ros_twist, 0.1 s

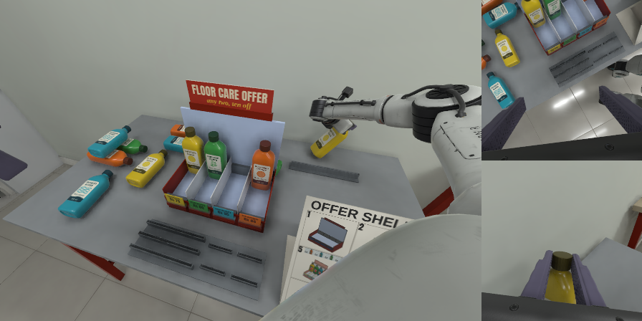R 499 -764 169, 4 -87 -48, -97 9 -24, 32. L 469 139 438, 10 -24 -97, -92 -38 0, 128. Base. Head -30 43. Camera 142 -42 588, 63 -37 -68, -50 -87 0

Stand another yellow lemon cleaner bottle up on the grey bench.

right_twist: {linear: {x: 0.009, y: 0.010, z: 0.024}, angular: {x: -0.35, y: 0.16, z: 0.37}}
right_gripper: {position: 0.022}
left_twist: {linear: {x: 0.000, y: 0.000, z: 0.000}, angular: {x: 0.00, y: 0.00, z: 0.00}}
left_gripper: {position: 0.128}
cmd_vel: {linear: {x: 0.000, y: 0.000}, angular: {z: 0.00}}
head: {pan: 0.00, tilt: 0.00}
